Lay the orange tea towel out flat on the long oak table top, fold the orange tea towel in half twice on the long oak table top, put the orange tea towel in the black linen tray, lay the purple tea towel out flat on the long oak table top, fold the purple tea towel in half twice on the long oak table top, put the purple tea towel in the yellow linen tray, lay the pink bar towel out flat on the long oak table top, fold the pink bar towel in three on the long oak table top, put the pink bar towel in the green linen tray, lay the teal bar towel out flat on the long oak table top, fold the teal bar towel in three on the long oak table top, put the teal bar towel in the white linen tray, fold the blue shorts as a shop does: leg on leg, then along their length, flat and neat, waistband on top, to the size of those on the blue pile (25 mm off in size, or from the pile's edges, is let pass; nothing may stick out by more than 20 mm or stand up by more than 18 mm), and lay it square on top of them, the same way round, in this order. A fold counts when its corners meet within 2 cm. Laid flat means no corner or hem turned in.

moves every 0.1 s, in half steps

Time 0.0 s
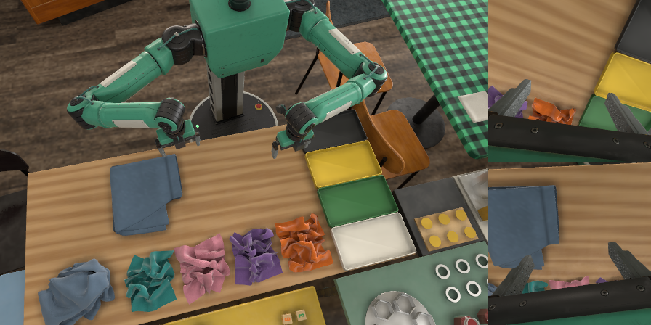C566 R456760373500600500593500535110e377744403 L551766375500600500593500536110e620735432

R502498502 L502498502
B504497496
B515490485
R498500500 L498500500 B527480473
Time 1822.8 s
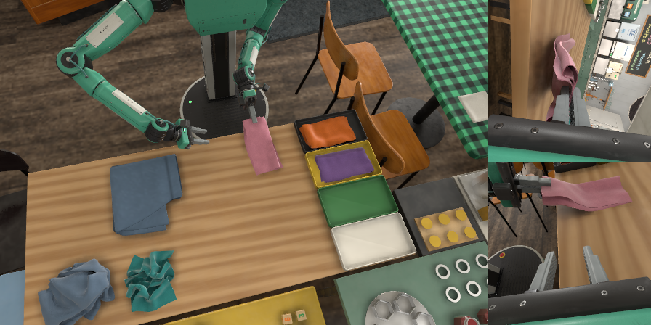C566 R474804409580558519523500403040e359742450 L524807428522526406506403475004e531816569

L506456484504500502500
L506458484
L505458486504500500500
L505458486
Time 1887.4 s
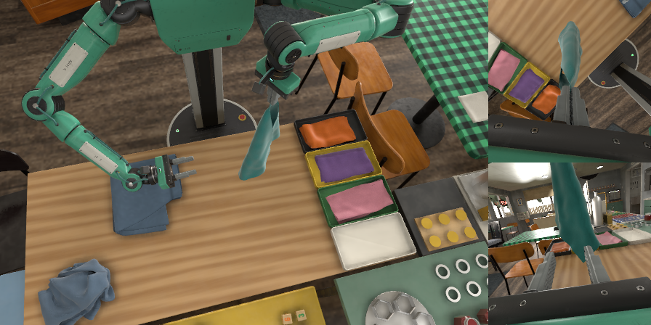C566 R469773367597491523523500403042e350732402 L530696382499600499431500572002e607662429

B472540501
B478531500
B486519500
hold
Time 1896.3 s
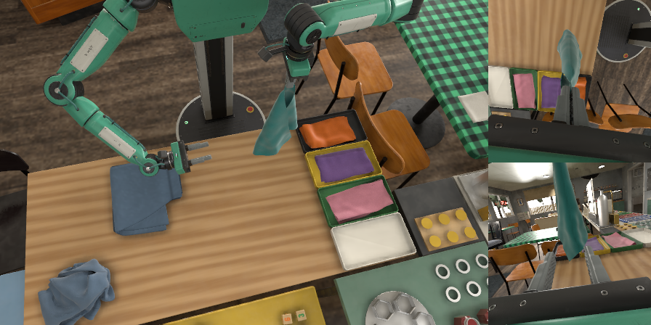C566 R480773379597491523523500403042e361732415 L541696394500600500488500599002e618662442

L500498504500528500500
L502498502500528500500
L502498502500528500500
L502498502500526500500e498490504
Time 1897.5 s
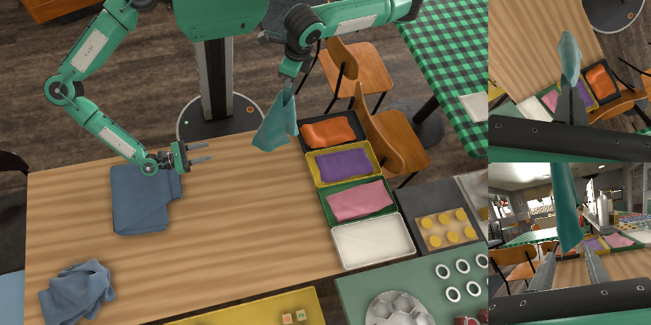C566 R480773379597491523523500403042e361732415 L540696394500600500548500588002e618662442

L502498504500528500500
L502498502500528500500
L502498502500526500500
L502498504500526500500e500488504
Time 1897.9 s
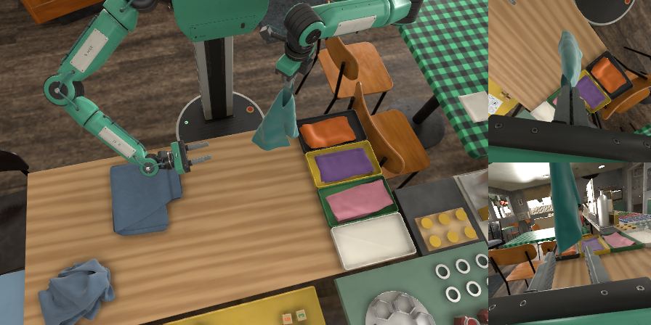C566 R479773379597491523523500403042e361732415 L540696394500600500565500576002e618664441

L502498504500528500500e499476508
L500498504500528500500e498486504
L500500504500528500500e498502498
L502498502500528500500e498508496
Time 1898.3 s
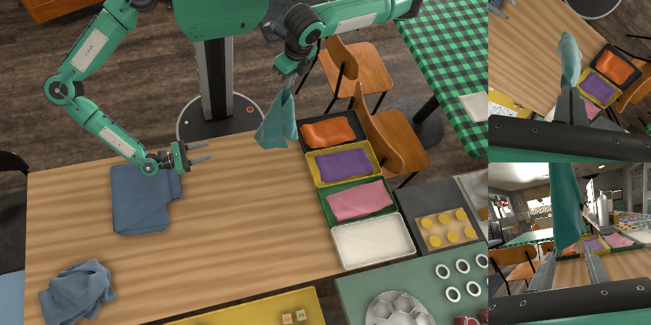C566 R479773379597491523523500403042e361732415 L540696394500600500579500561002e618661442

L502498500500526500500e498508496
L502498502500526500500e498508496
L500498504500528500500e498508496
L500500504500528500500e500508496
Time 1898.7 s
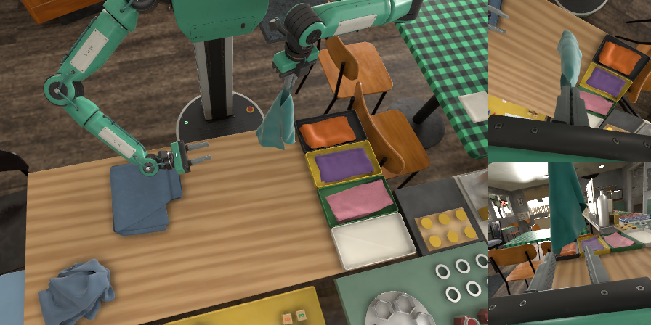C566 R479773379597491523523500403042e361732415 L540696394500600500590500544002e618662442

L502500504500528500500
L502500504500528500500
L502500504500526500500
L500498502500528500500e500492502
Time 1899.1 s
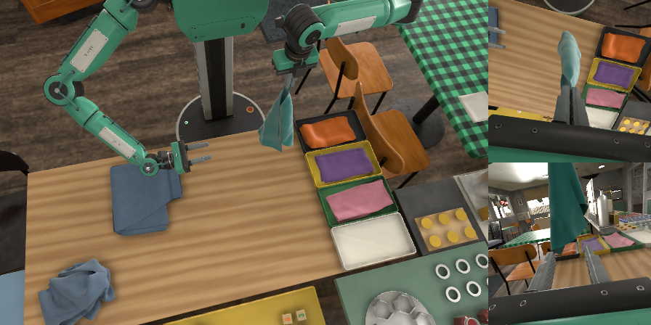C566 R479773379597491523523500403042e361732415 L540697394500600500597500525002e618663441

L500496502500528500500e499478508
L502496504498526500500e499486506
L502498504498526500500e502502500
L502498502500526500500e500508496
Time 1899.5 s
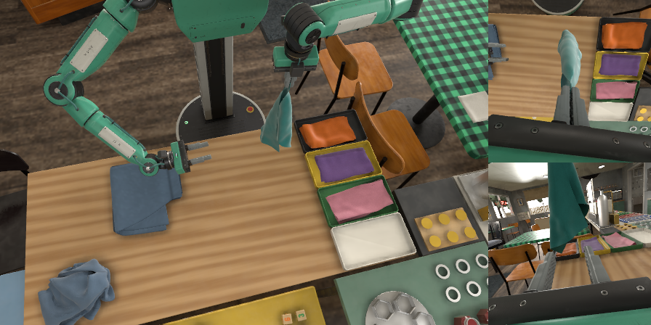C566 R479773379597491523523500403042e361732415 L540696394500600500600500505002e618661443

L502500502500516500500
L502500502500506500500
hold
hold
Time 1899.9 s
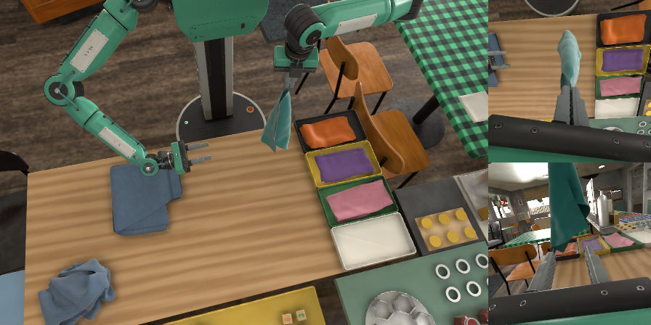C566 R479773379597491523523500403042e361732415 L541697394500600500600500497002e618661442

hold
hold
hold
hold
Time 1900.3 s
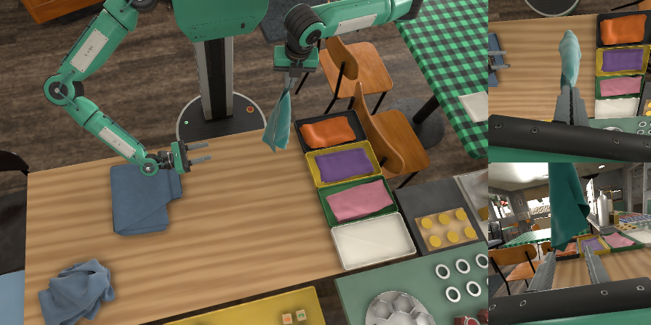C566 R479773379597491523523500403042e361732415 L541697394500600500600500497002e618661442

hold
hold
hold
hold
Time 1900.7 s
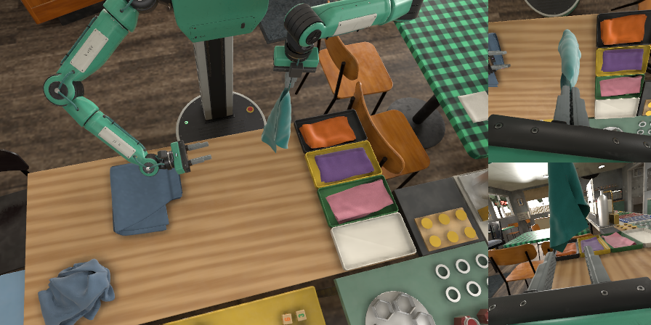C566 R479773379597491523523500403042e361732415 L541697394500600500600500497002e618661442

hold
hold
hold
hold
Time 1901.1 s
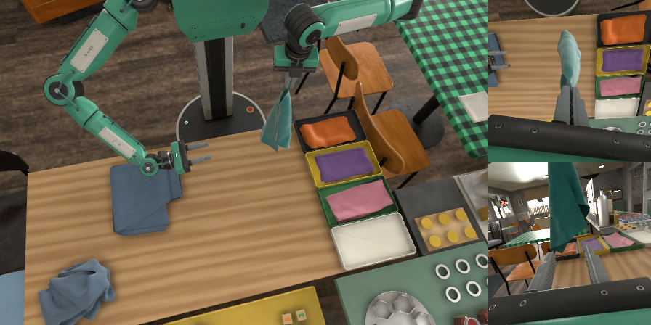C566 R479773379597491523523500403042e361732415 L541697394500600500600500497002e618661442

hold
hold
hold
hold
hold
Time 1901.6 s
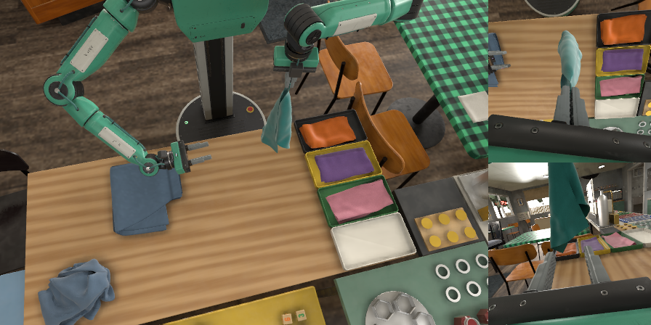C566 R479773379597491523523500403042e361732415 L541697394500600500600500497002e618661442

hold
hold
hold
hold
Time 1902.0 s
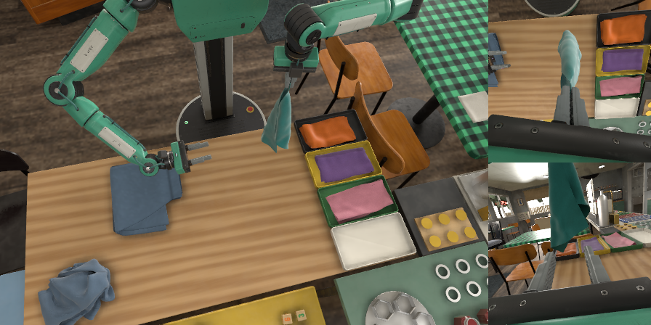C566 R479773379597491523523500403042e361732415 L541697394500600500600500497002e618661442

hold
hold
hold
hold
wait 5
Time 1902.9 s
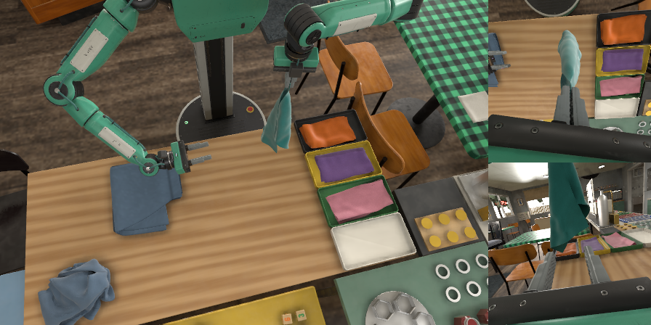C566 R479773379597491523523500403042e361732415 L541697394500600500600500497002e618661442

hold
hold
L500498504500510500500
L500498504500518500500
L500498502500522500500
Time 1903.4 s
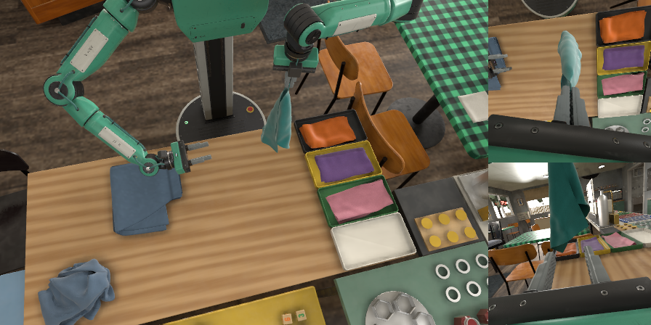C566 R479773379597491523523500403042e361732415 L540696394500600500600500491002e618662442

L502498502500522500500
L502498504500522500500
L502498504500522500500
L502498504500522500500
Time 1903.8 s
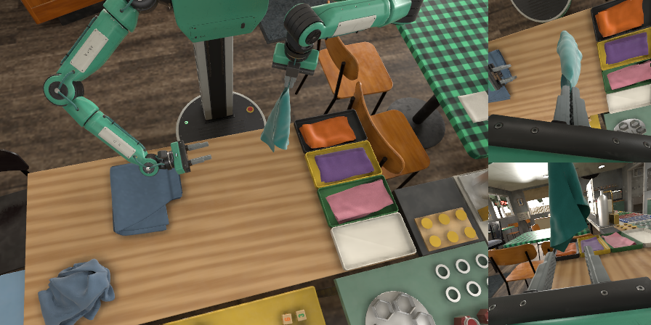C566 R479773379597491523523500403042e361732415 L540696394500600500597500474002e618663441

L500498504500520500500
L500498502500520500500
L502498502500522500500
L502498502500522500500e500502500
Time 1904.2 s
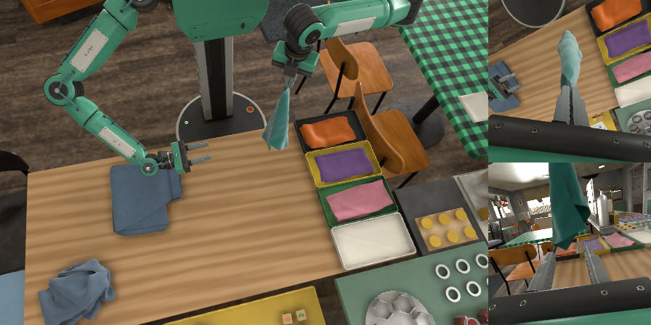C566 R479773379597491523523500403042e361732415 L540696394500600500591500459002e618664441

L502498504498522500500
L502498504498522500500
L502498504500522500500
L502500502500522500500
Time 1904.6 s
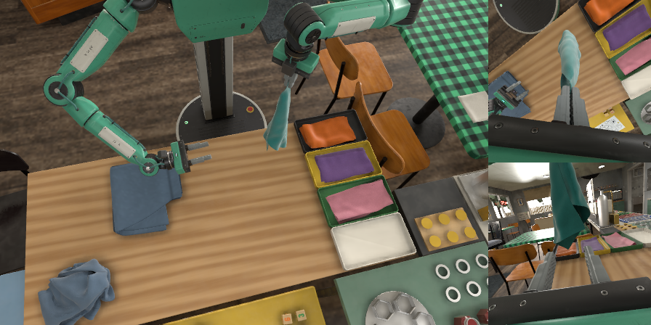C566 R479773379597491523523500403042e361732415 L541696394500600500584500445002e618665441

L500500502500522500500
L500500502500520500500
L502498504500520500500
L502498504500522500500
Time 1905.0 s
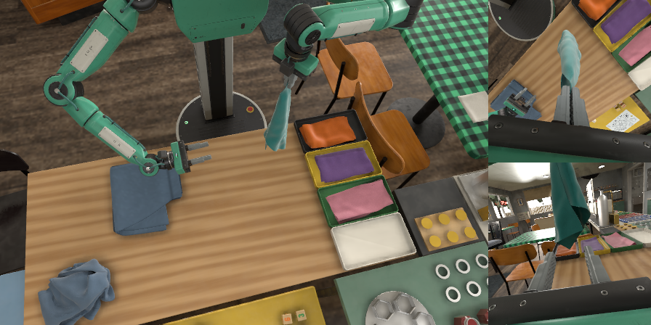C566 R479773379597491523523500403042e361732415 L540696394500600500574500433002e618666440

L502498504500522500500
L500498502500522500500
L500498502500520500500
L500498504500512500500e500498500
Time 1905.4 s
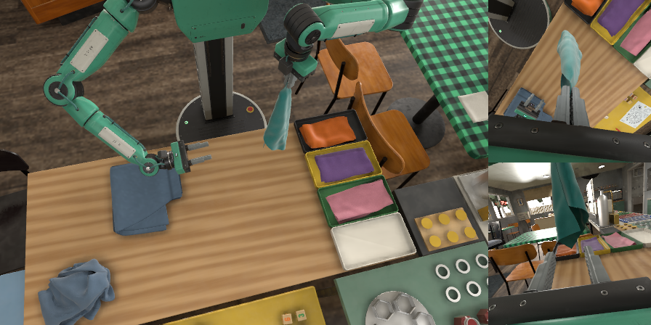C566 R479773379597491523523500403042e361732415 L540696394500600500562500422002e617667440

hold
hold
hold
hold
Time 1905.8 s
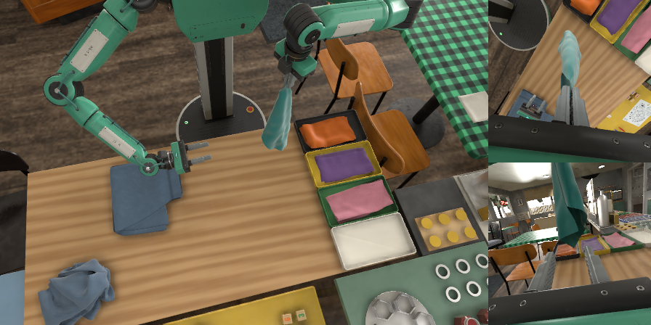C566 R479773379597491523523500403042e361732415 L540696394500600500561500421002e617666440

hold
hold
hold
hold
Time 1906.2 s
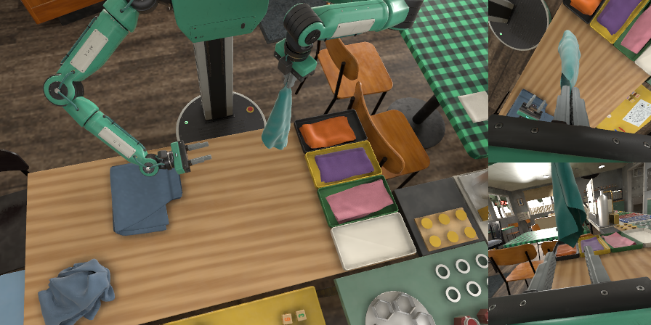C566 R479773379597491523523500403042e361732415 L540696394500600500561500421002e617666440

hold
hold
hold
hold
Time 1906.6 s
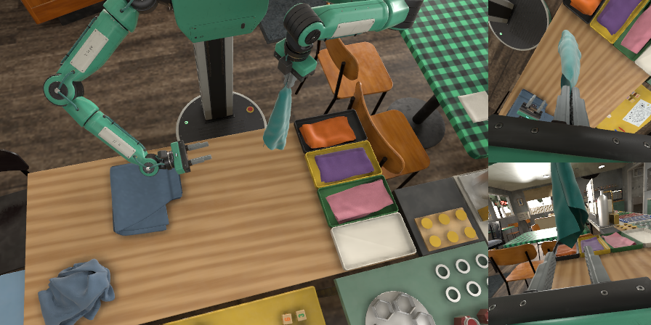C566 R479773379597491523523500403042e361732415 L540696394500600500561500421002e617666440

hold
hold
hold
hold
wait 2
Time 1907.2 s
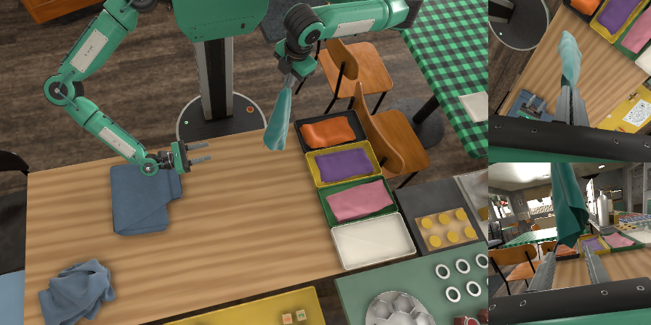C566 R479773379597491523523500403042e361732415 L540696394500600500561500421002e617666440

hold
hold
hold
hold
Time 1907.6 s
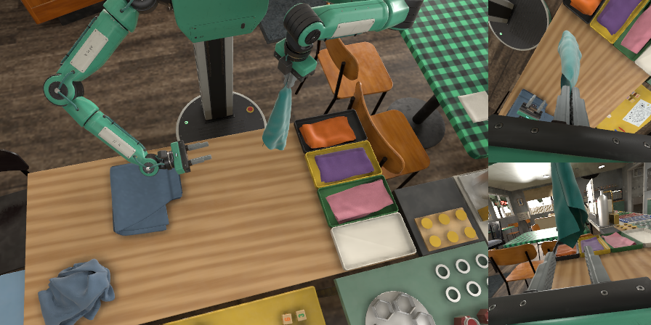C566 R479773379597491523523500403042e361732415 L540696394500600500561500421002e617666440

hold
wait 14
R525500494502490496500
R548502485503480492500
R562504480503476490500
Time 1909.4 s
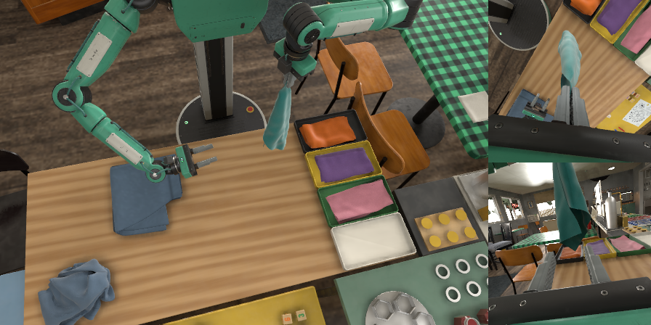C566 R486774377594487532532500405042e367735411 L540696394500600500561500421002e617666440

R562504480505478488500
R560504482505478488500e599526454
R558502480503476490500
R556500479503476490500
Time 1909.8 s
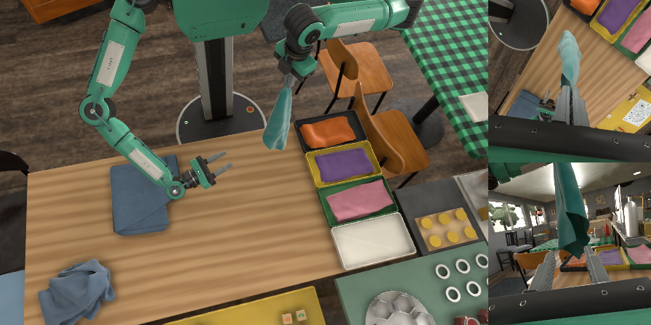C566 R498775372585478547548500412042e388741401 L540696394500600500561500421002e617666440

R556504483505478490500
R553504497502476496500
R545502510498476502500
R542500518498476502500
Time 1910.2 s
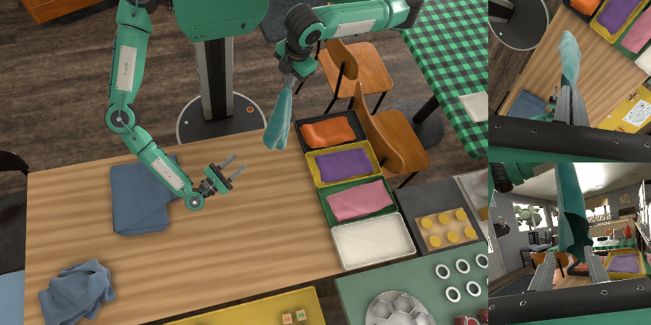C566 R509776371575476561563500423042e408743395 L541696394500600500561500421002e617666440

R540502522498476502500
R540502522498474504500
R538502520496474504500
R538502518496474502500
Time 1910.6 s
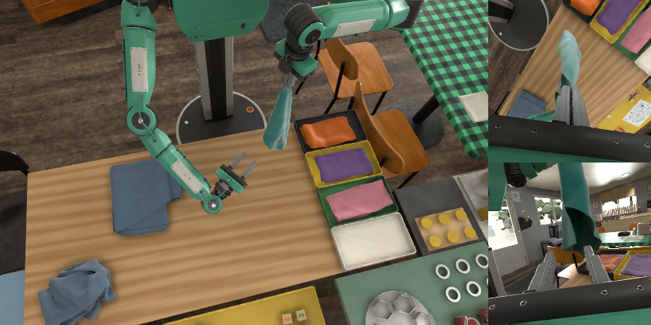C566 R518777375562478575577500436042e425743393 L541696394500600500561500421002e617666440

R537500516498476502500
R523500512498486502500
hold
R496498504500500500500
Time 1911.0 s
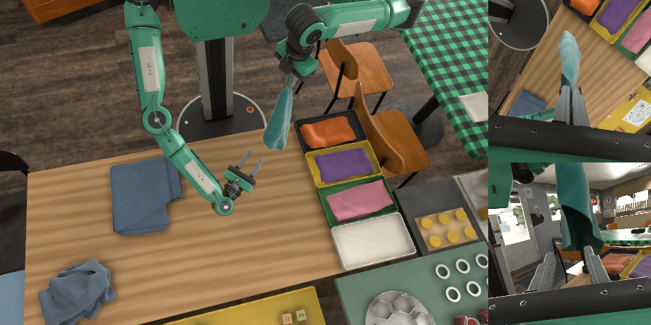C566 R522777376556480580582500443042e437743393 L541696394500600500561500421002e617666440

hold
hold
hold
hold
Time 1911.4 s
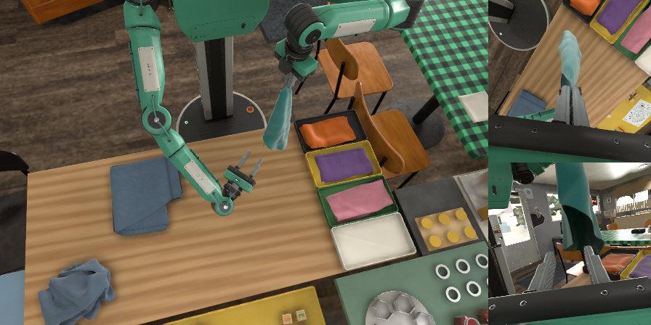C566 R522778376556479580582500443042e437743393 L541696394500600500561500421002e617666440

hold
hold
hold
hold
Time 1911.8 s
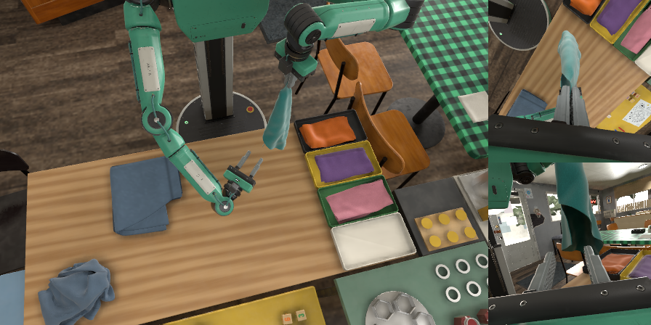C566 R522778376556479580582500443042e437743393 L541696394500600500561500421002e617666440

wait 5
R498496504
hold
R498496504
hold
hold
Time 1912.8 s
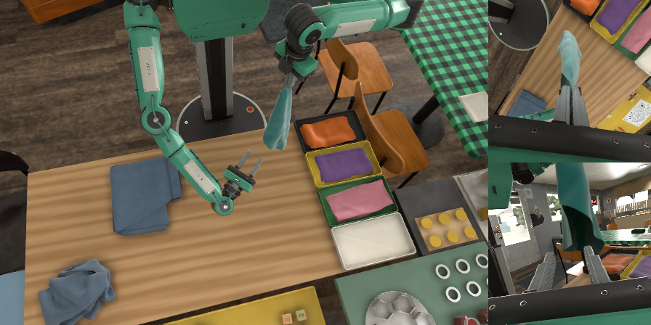C566 R522777377556479580582500443042e437743393 L541696394500600500561500421002e617666440

hold
R508492519
R519488534e490494495
R522486538e490494495
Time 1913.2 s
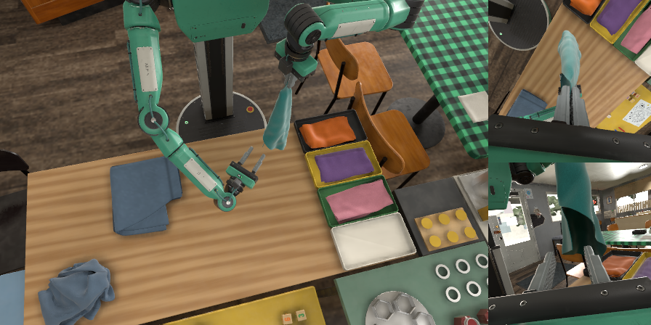C566 R524776381556479581582500443042e434742393 L541696394500600500561500421002e617666440

R521486536
R520486538
R519486534
R510490521
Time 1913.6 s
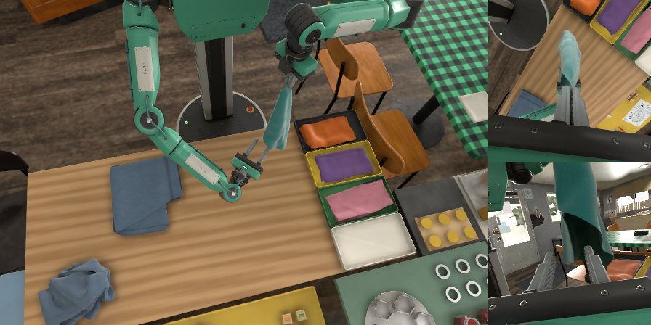C566 R529773388556479580582500443042e431742392 L541696394500600500561500421002e617666440

R503496508
hold
hold
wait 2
R498498504500500500497
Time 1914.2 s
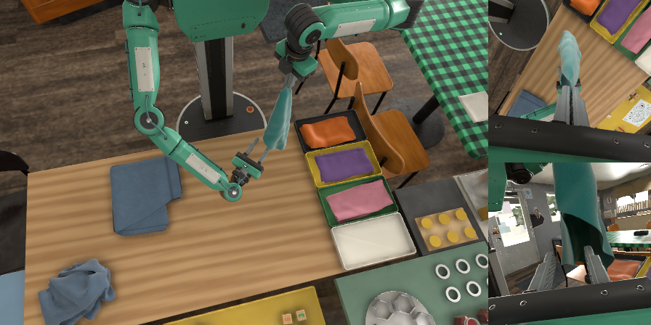C566 R529773388556479580582500443042e431742392 L541696394500600500561500421002e617666440

R498498504500500500508
R498498502500500500497
hold
R500498502500500500497
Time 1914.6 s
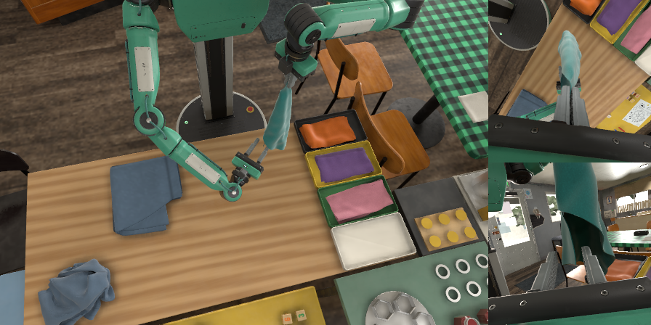C566 R529774388556479580582500443036e431742392 L541696394500600500561500421002e617666440

hold
R498498504500500500497
hold
R498498502498500500497
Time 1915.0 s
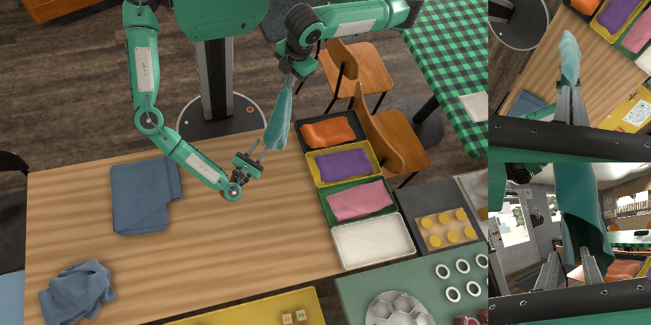C566 R529774388556479580582500443031e431742393 L541696394500600500561500421002e617666440

hold
R500498502500500500497
hold
R498496502500500500497
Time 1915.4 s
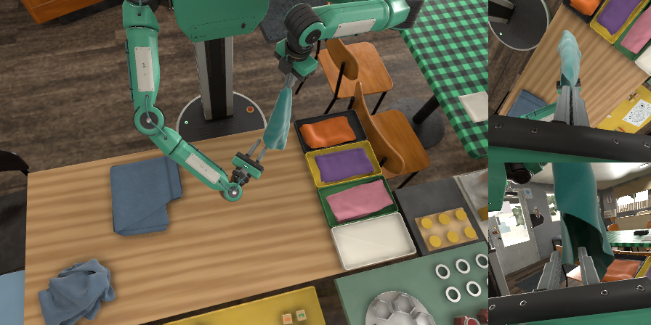C566 R529774388556480580582500443025e431742392 L541696394500600500561500421002e617666440

hold
R498498502500500500497
hold
R500498504500500500497
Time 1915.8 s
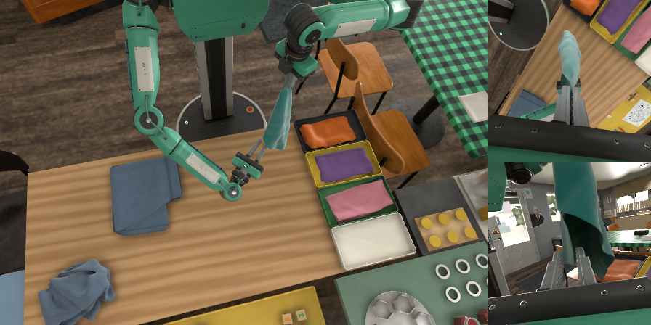C566 R529773388556480580582500443019e431742392 L541696394500600500561500421002e617666440

hold
R498498502500500500497
hold
R498498502500500500497
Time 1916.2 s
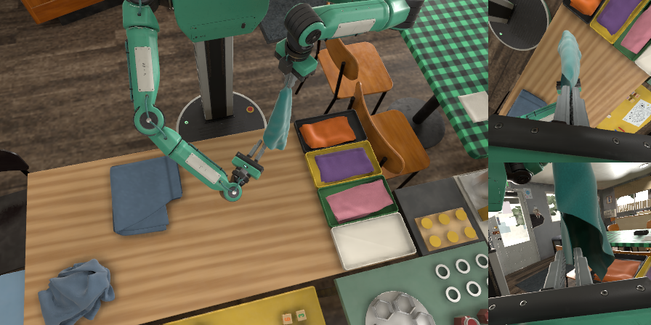C566 R529773388556480580582501443013e431742392 L541696394500600500561500421002e617666440

hold
R498498504500500500497
hold
R498498502500500500497
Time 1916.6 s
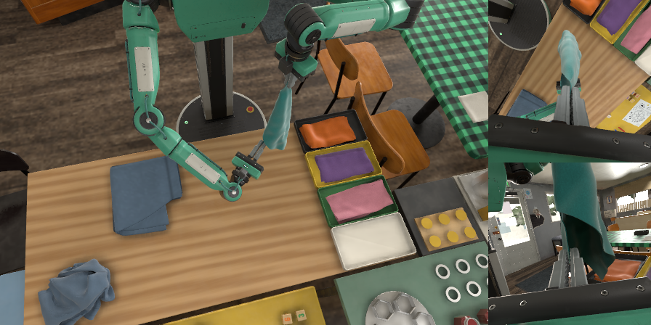C566 R529773388556479580582501443004e431742392 L541696394500600500561500421002e617666440

hold
hold
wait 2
R500498504498500498508
hold
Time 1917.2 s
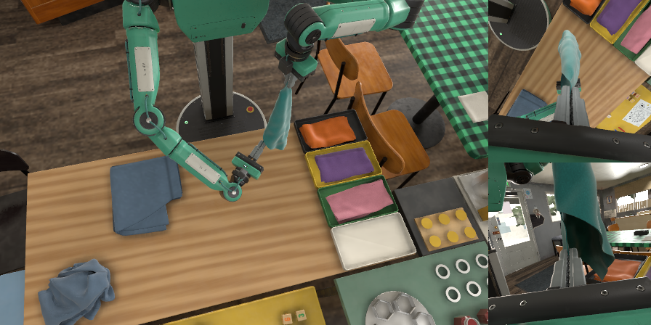C566 R529773388556479580582500443002e431742392 L541696394500600500561500421002e617666440

R498498502500500500500
R498498502
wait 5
R498498502500500500504
hold
hold
hold
hold
R492496503498504502500 L500502504500490500500
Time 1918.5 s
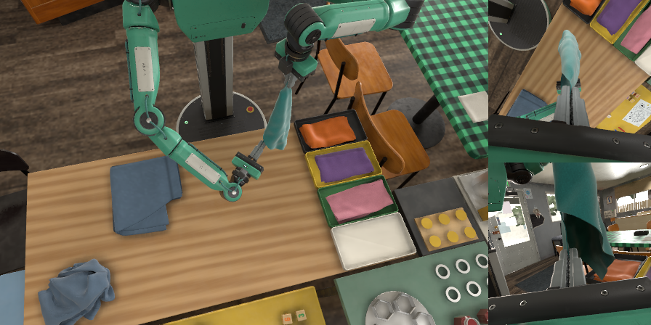C566 R529773388556480580582500443002e431742393 L541696394500600500562500421002e617666440

R486494503496508504500 L500504504500480500500
R482492500496510504500 L500504504500474500500
R482492502496510504500 L500504504500474500500
R482492502496510504500 L500504504500474500500
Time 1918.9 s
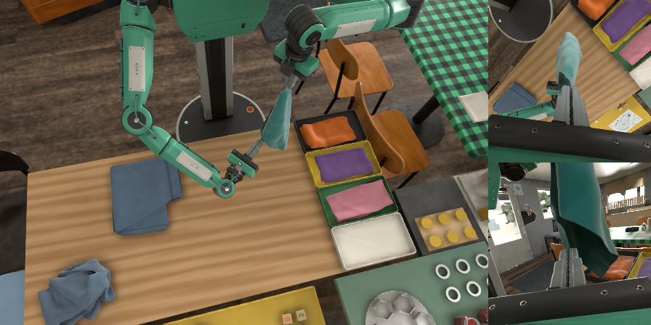C566 R526772388562484577578501437002e422741392 L541698395500600500575500434002e618666441

R484492502496510504500 L500504504500474500500
R484492502496510504500 L502502504500474500500
R484492502498510504500 L502502504500474500500
R484492502498510504500 L500502504500474500500
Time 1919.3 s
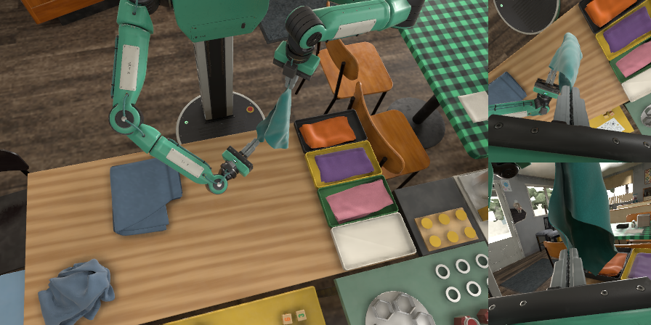C566 R522771388568488572573501431002e413739392 L542699395500600500587500450002e619666441

R484492502496512504500 L500504502498474500500
R484492500496512504500 L500504502498474500500
R482492500496510504500 L500504504500474500500
R484492500496510504500e470484499 L502504504500474500500e502494504
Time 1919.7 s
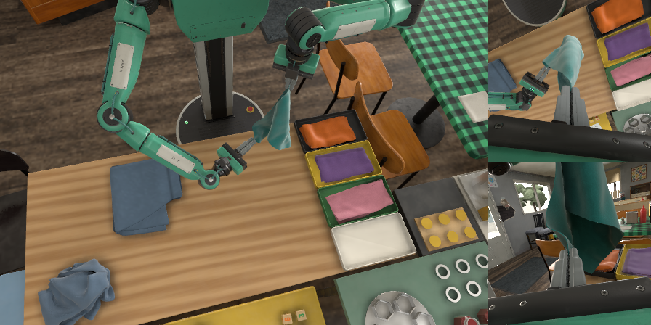C566 R519770388574492567567501426002e404737393 L542700395500600500595500468002e619666442

R484494500496510504500 L502504504500474500500
R484494502496510504500 L501502506500474500500
R484494502496510504500 L501504506500474500500
R484494500496510504500 L500504504500474500500
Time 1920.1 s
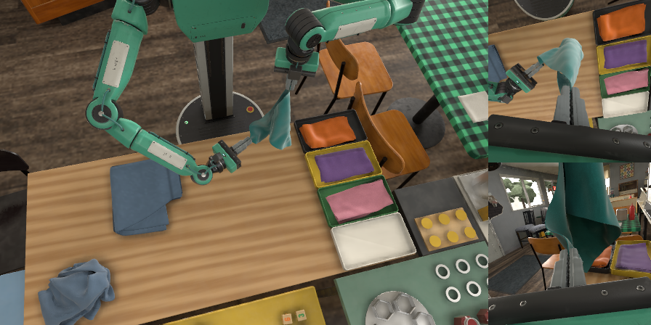C566 R516769388579496561561500421002e397734393 L542701396500600500599500487002e620665443

R484494500498510504500 L500504504500474500500
R484494500497510506500 L502504504500474500500
R486492501495510506500 L502504504500474500500
R484488502495510508500 L501504506500474502500
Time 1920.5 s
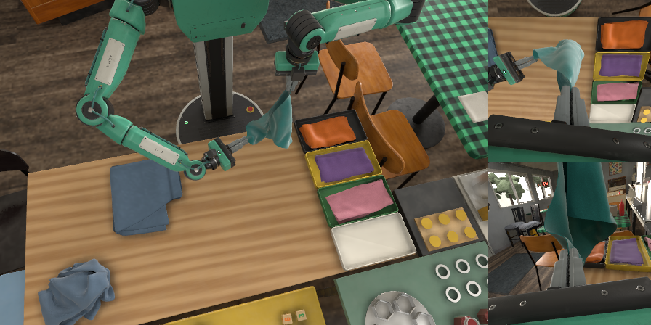C566 R513767388584501555555500416002e390732395 L542703396500600500600500506002e620665444

R481482504495510510500 L501506508500474504500
R481480506495508512500 L501508508501474506500
R481480504495508512500 L503508508501474506500e509502509
R480482504493508511500 L503506508502474504500
